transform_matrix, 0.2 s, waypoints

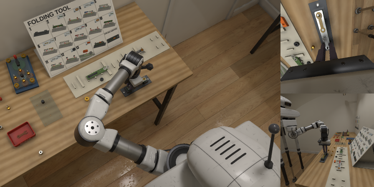R 693 -73 900, 0 0 -100, -100 -4 0, 13. Base. Camera 193 325 2143, 32 -30 -90, -52 -85 10
matrix: 0.042 -0.999 -0.003 0.693 -0.999 -0.042 0.004 -0.073 -0.004 0.003 -1.000 0.900; gripper: 0.013
base: 0.000 0.000 0.000

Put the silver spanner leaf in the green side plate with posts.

matrix: 0.042 -0.999 -0.003 0.693 -0.999 -0.042 0.003 -0.072 -0.003 0.003 -1.000 0.897; gripper: 0.009
